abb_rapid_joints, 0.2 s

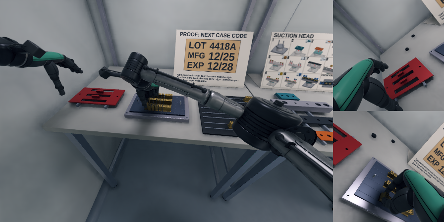R joints 88 7 -72 82 37 -95 75, 597 59 48, 0 0 -100, 98 -18 0, 3, tips 16 33 124, 17 57 126, 6 45 63, -10 42 56, -22 42 51. L joints 86 73 -58 103 71 -59 22, 612 332 150, 24 -4 -97, -96 15 -24, 96, tips 15 12 123, 21 -106 124, 4 -106 125, -13 -107 122, -28 -104 102. Torso joints 180. Base. Camera 180 -4 373, 74 -4 -67, -5 -100 1
T_ROB_R: MoveAbsJ [88.1,7.2,-71.9,81.7,37.0,-95.3,74.6], vmax, fine, tool0;
T_ROB_R: g_MoveTo 2.6;
T_ROB_R: Set_thumb [15.9,33.1,123.8];
T_ROB_R: Set_index [17.0,56.7,125.7];
T_ROB_R: Set_middle [6.3,44.6,62.7];
T_ROB_R: Set_ring [-10.1,42.1,56.0];
T_ROB_R: Set_little [-22.1,42.2,50.8];
T_ROB_L: MoveAbsJ [85.6,72.9,-57.8,102.8,71.4,-59.3,21.9], vmax, fine, tool0;
T_ROB_L: g_MoveTo 96.0;
T_ROB_L: Set_thumb [15.1,12.0,123.1];
T_ROB_L: Set_index [21.1,-105.7,124.2];
T_ROB_L: Set_middle [4.0,-106.2,125.3];
T_ROB_L: Set_ring [-12.5,-106.9,121.5];
T_ROB_L: Set_little [-28.1,-104.4,102.2];
Set_torso [180.5];
Set_base [0.0,0.0,0.0];

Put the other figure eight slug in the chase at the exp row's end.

T_ROB_R: MoveAbsJ [87.4,7.3,-72.2,81.6,36.4,-94.7,74.8], vmax, fine, tool0;
T_ROB_R: g_MoveTo 0.0;
T_ROB_R: Set_thumb [18.1,46.3,119.7];
T_ROB_R: Set_index [18.7,42.7,120.4];
T_ROB_R: Set_middle [6.3,44.6,62.6];
T_ROB_R: Set_ring [-10.6,41.6,56.7];
T_ROB_R: Set_little [-21.7,42.2,50.6];
T_ROB_L: MoveAbsJ [85.6,72.8,-57.8,102.7,71.4,-59.3,21.9], vmax, fine, tool0;
Set_base [-0.1,0.0,0.0];
